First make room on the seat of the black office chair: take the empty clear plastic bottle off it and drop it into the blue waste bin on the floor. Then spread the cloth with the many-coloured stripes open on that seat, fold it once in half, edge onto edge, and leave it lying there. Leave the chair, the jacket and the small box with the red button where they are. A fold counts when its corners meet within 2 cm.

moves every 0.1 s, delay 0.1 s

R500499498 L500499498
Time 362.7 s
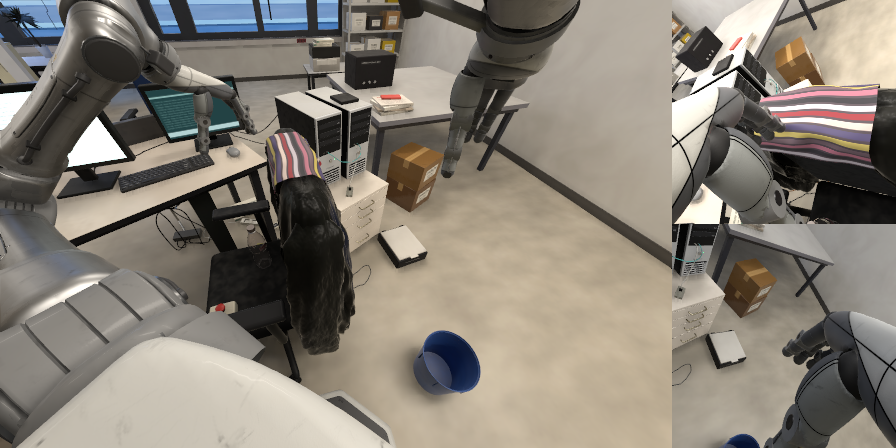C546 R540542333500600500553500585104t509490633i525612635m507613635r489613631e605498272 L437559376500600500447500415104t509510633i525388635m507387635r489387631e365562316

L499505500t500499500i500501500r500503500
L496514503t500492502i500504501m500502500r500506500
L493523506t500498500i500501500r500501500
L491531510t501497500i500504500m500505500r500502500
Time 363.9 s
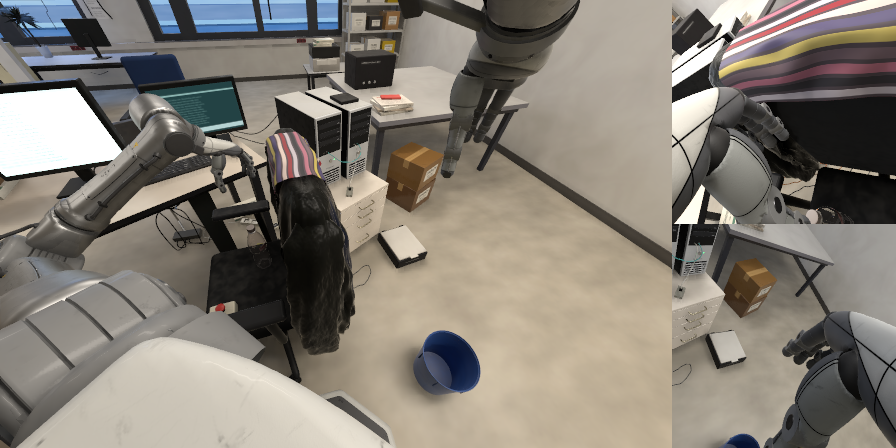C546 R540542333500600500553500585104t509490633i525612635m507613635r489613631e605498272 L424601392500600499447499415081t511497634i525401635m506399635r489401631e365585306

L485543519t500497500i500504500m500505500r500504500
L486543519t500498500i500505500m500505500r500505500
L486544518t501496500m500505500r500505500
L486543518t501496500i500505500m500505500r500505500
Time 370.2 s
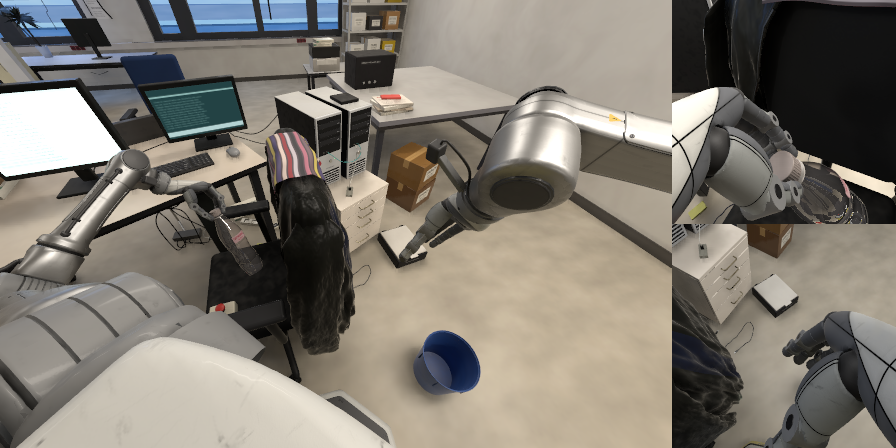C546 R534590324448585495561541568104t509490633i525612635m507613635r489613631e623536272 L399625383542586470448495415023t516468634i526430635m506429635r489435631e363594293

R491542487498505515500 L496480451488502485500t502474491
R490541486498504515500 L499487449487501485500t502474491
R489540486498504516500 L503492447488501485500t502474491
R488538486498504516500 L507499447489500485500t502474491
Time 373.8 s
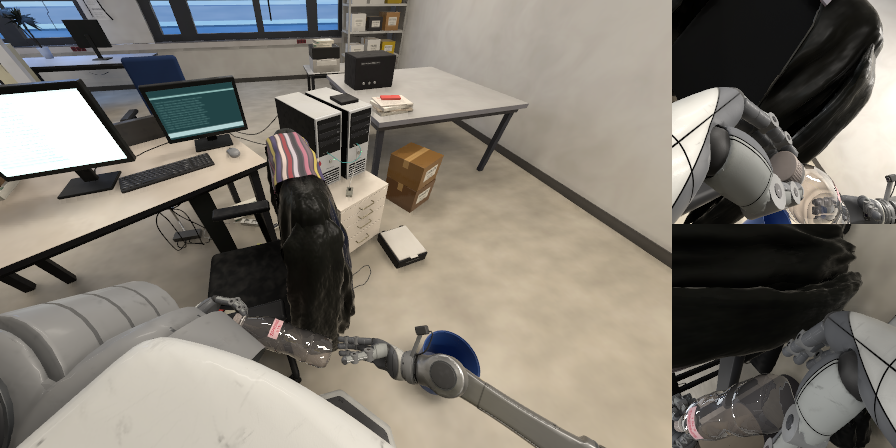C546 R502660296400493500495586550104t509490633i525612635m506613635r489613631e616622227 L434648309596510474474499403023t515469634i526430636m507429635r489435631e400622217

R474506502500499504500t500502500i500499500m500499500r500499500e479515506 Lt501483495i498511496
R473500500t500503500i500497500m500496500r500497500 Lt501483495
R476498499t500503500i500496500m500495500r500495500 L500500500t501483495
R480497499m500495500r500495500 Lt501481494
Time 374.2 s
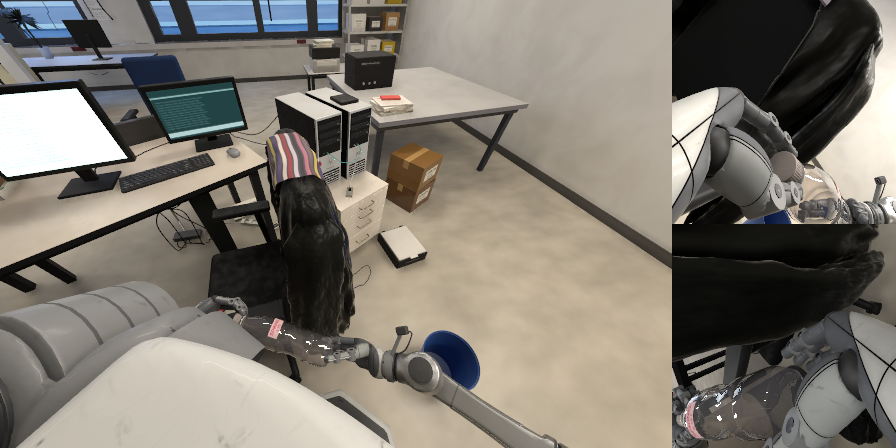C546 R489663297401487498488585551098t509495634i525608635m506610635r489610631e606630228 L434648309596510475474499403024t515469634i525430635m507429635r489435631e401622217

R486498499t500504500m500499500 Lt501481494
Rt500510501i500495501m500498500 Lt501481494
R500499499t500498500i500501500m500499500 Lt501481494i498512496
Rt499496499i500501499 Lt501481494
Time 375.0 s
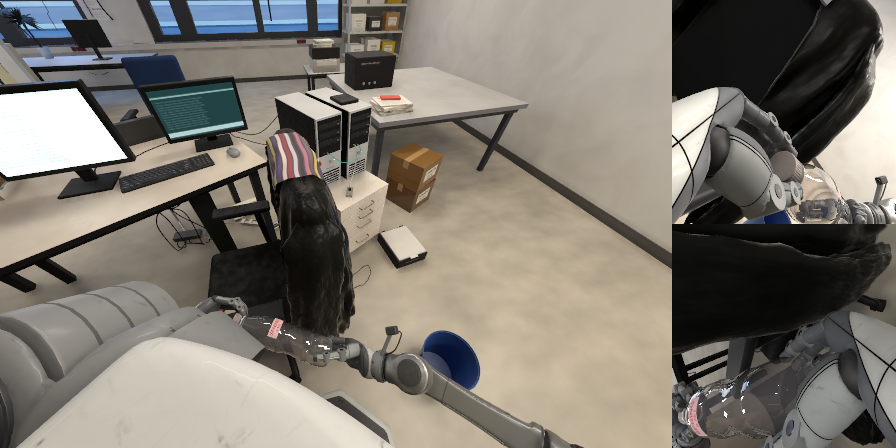C546 R485662297401487498488585551082t511502634i525600635m506601635r489600631e604630233 L434648309596510475474499403023t515469634i525430635m507429635r489435631e400622217

Rt502510500i500490500m500489500r500490500 Lt501481494
Rt502510500i500490500m500489500r500489500 Lt501481494
Rt500499500i500499500m500498500r500494500 Lt501481494
Rt500508500i500497500r500499500 Lt501481494
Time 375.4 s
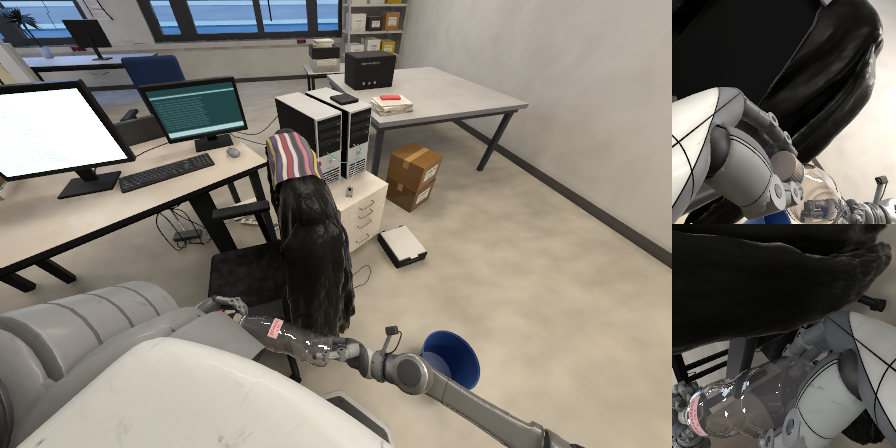C546 R485662297401487498488585551065t512509634i525591635m506590636r489587631e604630233 L434648309596510474474499403023t515469634i525430635m507429635r489435631e400622217

Rt501517499i499493500m500498499 Lt501481494
Rt501523497i499489499m500495499 Lt501481494
Rt501520498i499488499m500494499 Lt501481494
Rt501521497i499485499m500491499r500497500 Lt501481494
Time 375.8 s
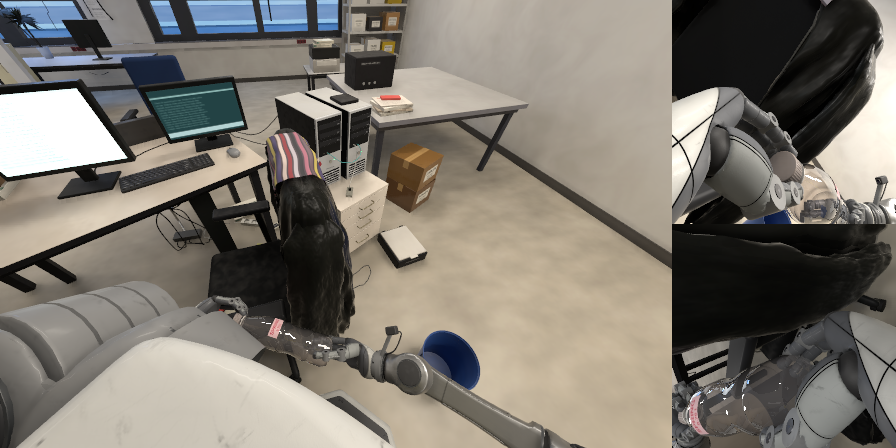C546 R485662297401487498488585551061t512513634i525591635m506591635r489586631e604630233 L434648309596510475474499403023t515469634i525430635m507429635r489435631e400622217

Rt501521497m500490499 Lt501481494
Rt501521497i499485499m500491499 Lt501481494
Rt501521497 Lt501481494
Rt501521497 Lt501481494
Rt501521497 Lt501481494
Rt501521497 Lt501481494
Rt501521497 Lt501481494
Rt501521497 Lt500490497i499506498m500503499
Rt500521497 Lt500499500i500501500m500501500
Rt500521497 Lt500501500i500499500m500499500r500499500
Rt500521497
Rt500521497 Li500499500m500499500r500498500
Rt500521497 Lt500500499i500499500m500498500r500498500
Rt500521497 Lt499504500i500495500m500495500r500495500
Rt500521497 Lt499509500i500492500m500491500r500489500
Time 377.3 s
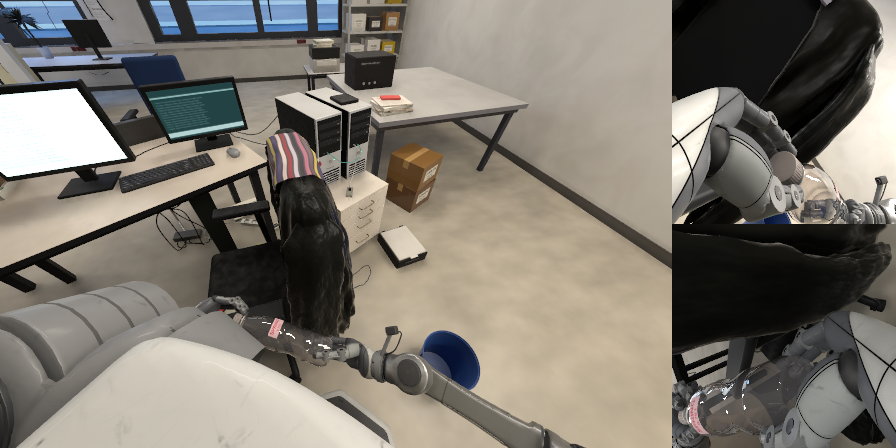C546 R485662297401487498488586550061t512513634i525590635m507590635r489585631e604630233 L434648309596510474474499403029t515472634i525428635m507426635r489432631e400622217

Rt500521497 Li500492500r500489500
Rt500521497 Lm500497500r500490500
Rt500521497 Lt500501500r500495500
Rt500521497
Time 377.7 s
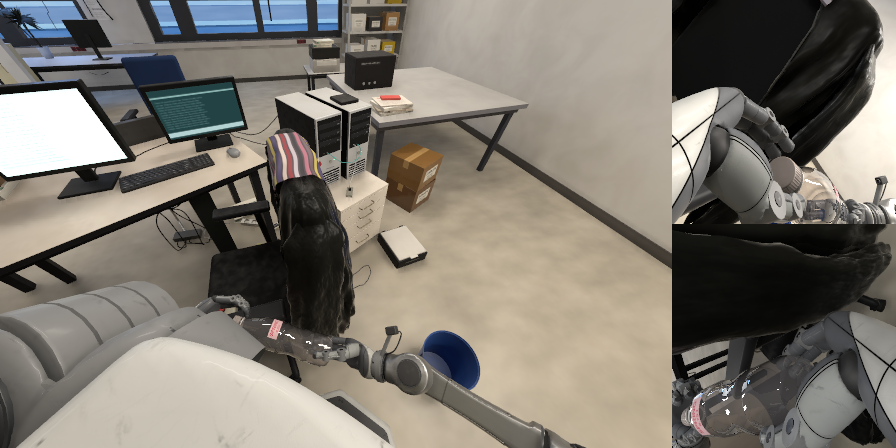C546 R485662297401487498488586550061t512513634i525590635m507590635r489585631e604630233 L434648309596510474474499403045t514480634i525419635m507419635r489419631e400622217

Rt500521497
Rt500521497
Rt500521497
Rt500521497
R506500498501500499500t500521497 L496498500501500501500t500503500i500497500m500497500r500497500
R517502497501499498500t500521497 L489496502502499504500
R528503495501498496500t500521497 L482494506504497507500
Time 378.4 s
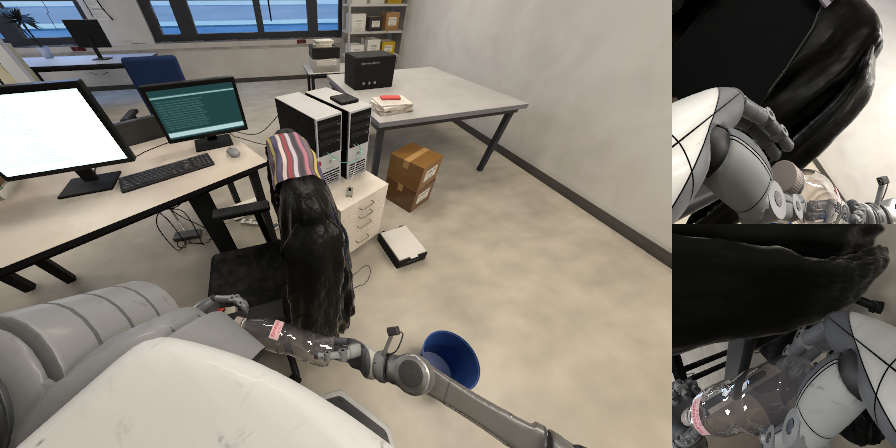C546 R487662297401489498489585551061t512513634i525590635m507590635r489585631e605630233 L432648310596511475475500403048t513481634i525417635m507417635r489417631e400622217

R537504493501498494500t500521497 L477490509507496510500i500499500m500499500r500499500
R544505492501498493500t500521497 L475485514508496512500t500502500i500498500m500498500r500498500
R549506491501498493500t500521497 L475480519509495513500
R550506492501497493500t500521497 L478475525510493513500t500503500i500497500m500497500r500497500
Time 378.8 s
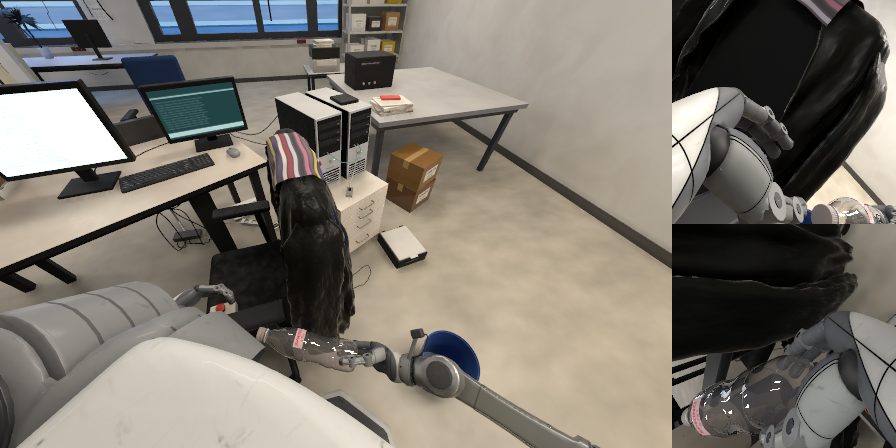C546 R504665294400498495496585552061t512513634i525590635m507590635r489585631e615623227 L422644316594529482480506402052t513483634i525415635m507415635r489414631e395620218

R551507493501497491500t500521497 L483470529511493513500
R551507496502496489500t499521497 L489466532511493513500t500503500i500497500m500498500r500497500
R550508499503495487500t499521497e524470500 L495464535510492512500m500498500
R547509502502495485500t499521497e522468507 L499463537510492510500t500503500i500498500m500497500r500498500
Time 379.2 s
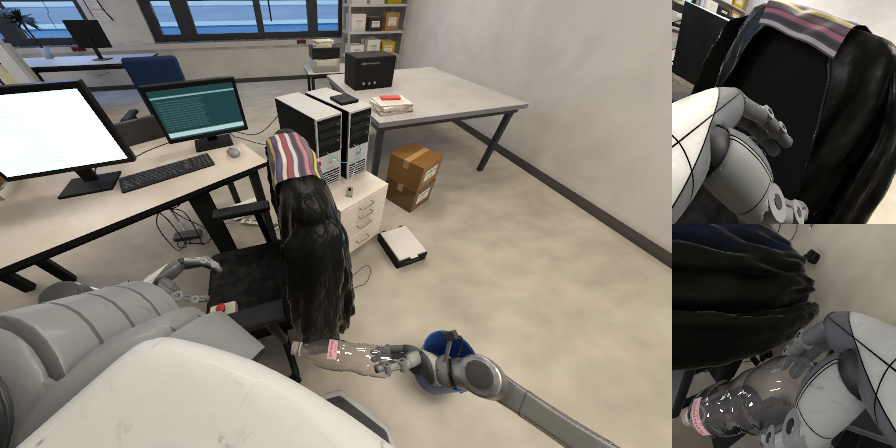C546 R526669292401514491507584554061t512513634i525590635m507590635r489585631e625614220 L414631330587549498487518403058t513486634i525412635m507412635r489411631e389617222

R543508505502495483500t499521497e518470511 L503463537509493509500
R539508506502495483500t499521497e515472514 L506463536508493509500t500503500i500497500m500498500r500497500
R537507508503495483500t499521497e512473516 L510462536508493508500m500498500
R536507508503494482500t499521497e510475515 L512463536507493507500t500502500i500497500m500497500r500497500
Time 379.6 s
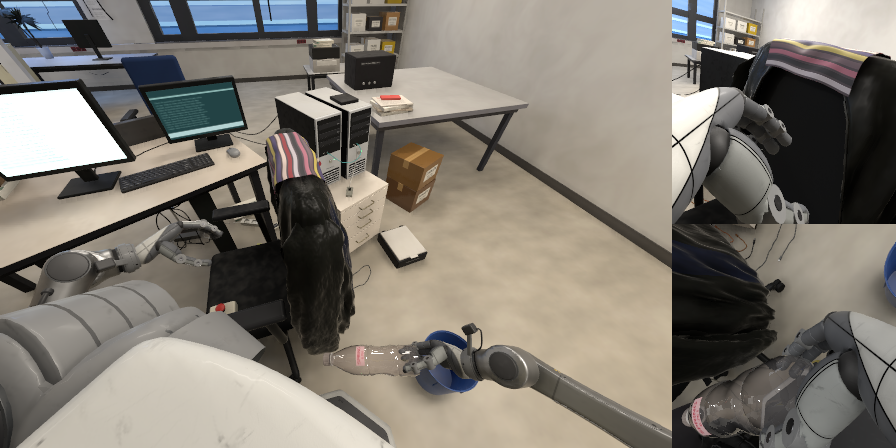C546 R545674294409538485523578558061t512513634i525590635m507590635r489585631e634600224 L415616347578561513493529404064t512489634i525409635m507409635r489408631e382616231

R537507507502495482500t499521497e508477515 L514464536507493507500t500502500
R537508507502495483500t499521497e507479514 L516464536506493507500t500503500i500498500m500497500r500498500
R536508507503494483500t499521497 L517464535506494506500r500498500
R535508507502494482500t499521497 L518465536505494506500t500503500i500497500m500498500r500497500e496506554
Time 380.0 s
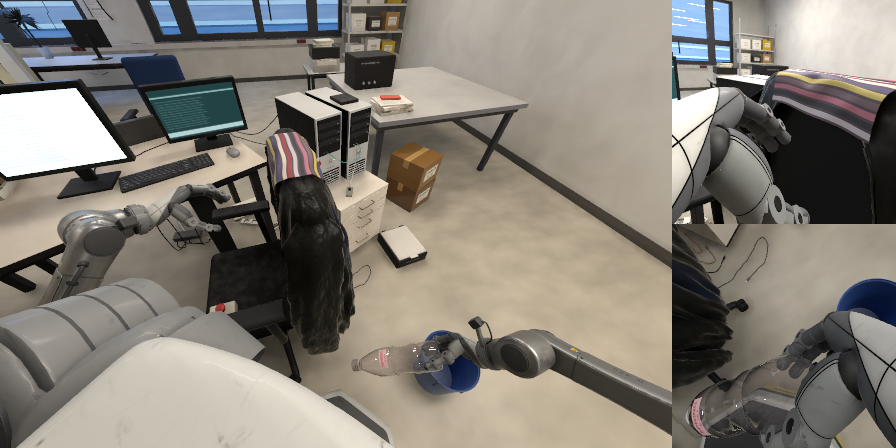C546 R562679297423561480538568563061t512513634i525590635m507590635r489585631e637590229 L421600364569568525498537407070t512492634i525406635m507406635r489406631e375615247

R535509507502495482500t499521497 L520465536504494506500e498504560
R534510508503495483500t499521497 L521466536503494506500t500503500i499497500m500497500r500497500e498499563
R533512508503495483500t499521497 L522467536503494507500m500498500
R532514508502495482500t499521497 L523467536502494507500t500503500i500497500m500497500r500498500
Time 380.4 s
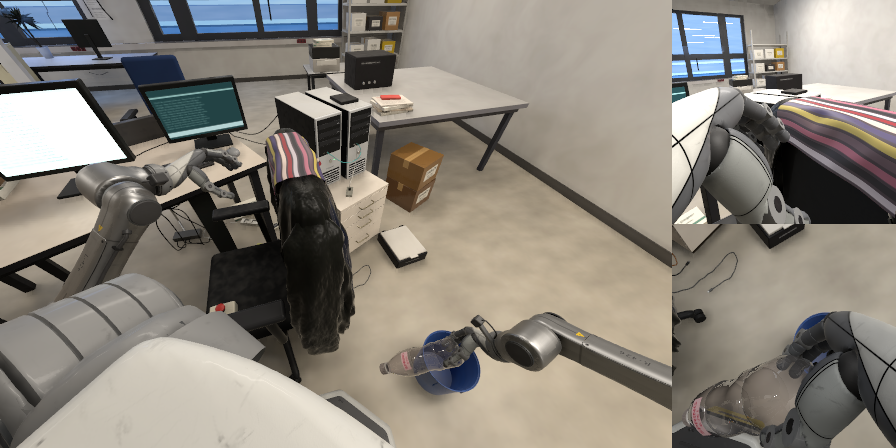C546 R579684300444579478549554569061t512513634i525590635m507590635r489585631e638584234 L429586380560572534502541409076t511495634i525403636m507403635r489402631e373616272

R531516510502495482500t499521497 L524468535501493507500i500498500
R529518511502495482500t499521497 L526469536499493507500t500502500i500498500m500497500r500497500
R528520511503495482500t499521497 L527470537498494507500t500502500r500498500
R526521512503495483500t499521497 L528471537497493508500i500498500r500498500
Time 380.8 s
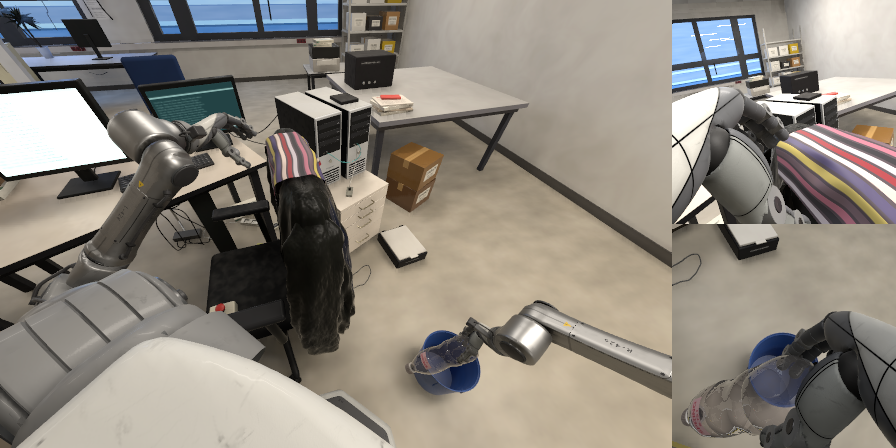C546 R593692305468592477556538574061t512513634i525590635m507590635r489585631e637583240 L440573397549579538506541409081t511497634i525401636m507400635r489400631e373606300

R526523512503495483500t499521497 L530472537494492509500
R526524512503495482500t499521497 L531476536492492510500
R525525512502495482500t499521497 L529482533490492510500
R525527512502495482500t499521497 L525488528488492510500
